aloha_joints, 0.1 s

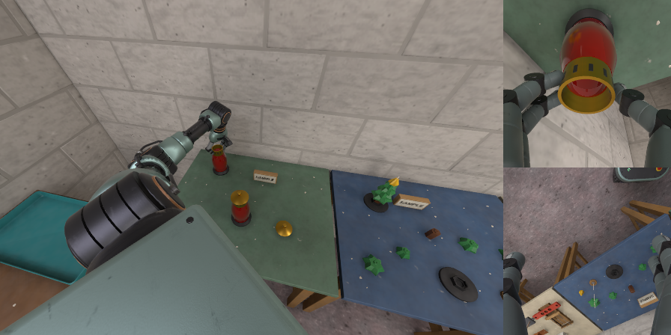R joints 28 104 112 -67 111 113, 341 -462 498, 0 0 -100, 0 100 0, 126, tips 0 -75 146, 12 74 147, -12 74 147. L joints 14 57 73 39 -90 -12, 443 676 150, 0 28 -96, -100 -4 -2, 46, tips 0 32 145, 12 -31 146, -12 -30 146. Torso joints 778. Base. Head 47 47. Camera 106 59 740, 46 51 -73, 74 -68 0
[0.246, 1.003, 1.273, 0.686, -1.574, -0.215, 0.36, 0.000, 0.032, 0.145, 0.012, -0.031, 0.146, -0.012, -0.030, 0.146, 0.489, 1.809, 1.950, -1.165, 1.937, 1.966, 1.00, 0.000, -0.075, 0.146, 0.012, 0.074, 0.147, -0.012, 0.074, 0.147, 0.778, 0.000, 0.000, 0.000, 0.829, 0.813]

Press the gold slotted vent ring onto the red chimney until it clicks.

[0.244, 1.008, 1.278, 0.693, -1.577, -0.212, 0.26, 0.000, 0.032, 0.145, 0.012, -0.031, 0.146, -0.012, -0.030, 0.146, 0.490, 1.808, 1.950, -1.166, 1.939, 1.966, 1.00, 0.000, -0.075, 0.146, 0.012, 0.074, 0.147, -0.012, 0.074, 0.147, 0.778, 0.000, 0.000, 0.000, 0.827, 0.812]
